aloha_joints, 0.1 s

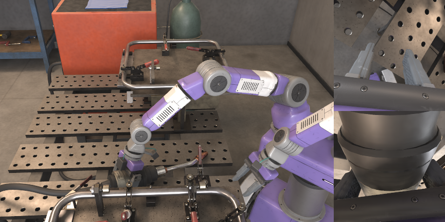R joints 21 56 -19 64 12 30 -28, 599 -471 36, 38 -7 -92, 21 98 0, 94. L joints -23 46 17 127 63 -23 127, 369 -128 102, 34 -37 -86, -34 -91 25, 52. Torso joints 25. Camera 1073 171 916, -60 -55 -58, -67 74 0
[-0.398, 0.798, 0.294, 2.214, 1.104, -0.394, 2.221, 0.55, 0.365, 0.986, -0.329, 1.120, 0.205, 0.515, -0.486, 1.00, 0.025]

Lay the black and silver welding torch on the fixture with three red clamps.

[-0.391, 0.794, 0.299, 2.222, 1.093, -0.398, 2.230, 0.55, 0.386, 0.908, -0.285, 1.185, 0.173, 0.538, -0.596, 0.89, 0.025]
